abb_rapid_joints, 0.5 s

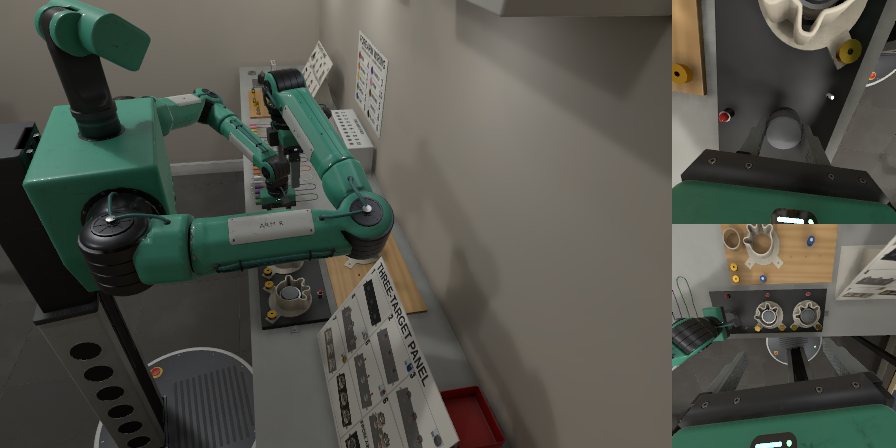R joints 90 12 -68 111 -82 111 -79, 423 31 368, 0 0 -100, 0 -100 0, 110. L joints 62 58 -90 121 65 -78 -33, 440 260 30, 0 0 -100, -99 14 0, 49. Torso joints 689. Base. Camera 215 -825 900, 29 73 -62, 94 -34 3
T_ROB_R: MoveAbsJ [90.1,11.7,-67.6,111.2,-81.5,110.9,-78.9], vmax, fine, tool0;
T_ROB_R: g_MoveTo 110.0;
T_ROB_L: MoveAbsJ [61.9,58.1,-89.9,121.0,64.6,-77.5,-32.7], vmax, fine, tool0;
T_ROB_L: g_MoveTo 48.8;
Set_torso [688.9];
Set_base [0.0,0.0,0.0];

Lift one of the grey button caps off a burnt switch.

T_ROB_L: MoveAbsJ [64.9,60.4,-87.2,124.3,68.9,-81.1,-31.6], vmax, fine, tool0;
T_ROB_L: g_MoveTo 39.2;
